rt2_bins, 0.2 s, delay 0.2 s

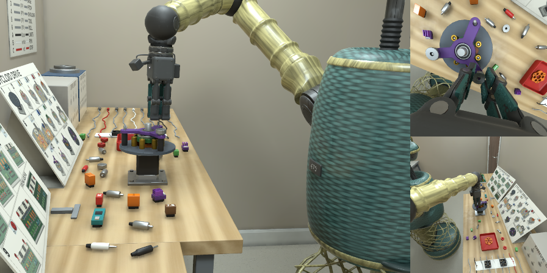R 556 -219 170, 2 0 -100, 14 -99 1, 22. Camera 668 894 375, -21 -95 -23, -98 20 5

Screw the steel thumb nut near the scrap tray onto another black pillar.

0 128 128 125 128 128 128 210
